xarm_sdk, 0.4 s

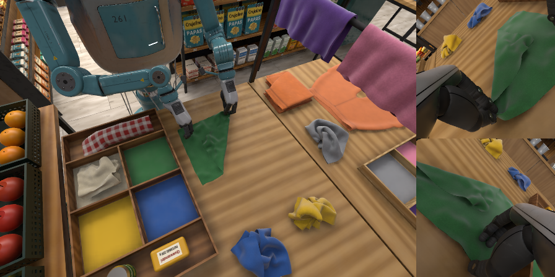R 473 46 766, 0 0 -100, 99 16 0, 34, tips 15 22 124, 21 71 125, 4 71 125. L 465 237 783, 0 0 -100, -100 1 0, 0, tips 12 -40 124, 21 -48 125, 5 -49 124. Base. Camera 889 -71 1379, -47 26 -85, 42 91 4
right.set_servo_cartesian([472.5, 46.4, 765.7, 179.8, -0.2, 99.1])
right.set_gripper_position(301)
right.move_thumb(14.9, 22.1, 124.3)
right.move_index(20.8, 71.0, 125.4)
right.move_middle(3.7, 71.3, 125.2)
left.set_servo_cartesian([465.5, 237.2, 782.6, -179.8, 0.0, -90.3])
left.set_gripper_position(0)
left.move_thumb(12.1, -39.6, 124.2)
left.move_index(21.4, -48.2, 125.0)
left.move_middle(4.8, -49.3, 124.4)
base.move(0.0, 0.0, 0.0)

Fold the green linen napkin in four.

right.set_servo_cartesian([472.5, 46.6, 761.7, 179.7, -0.2, 99.1])
right.move_thumb(14.7, 21.9, 124.0)
right.move_index(21.0, 70.6, 125.2)
right.move_middle(4.7, 71.2, 125.1)
left.move_thumb(18.6, -66.1, 112.7)
left.move_index(18.8, -30.9, 116.8)
left.move_middle(5.0, -42.4, 120.8)
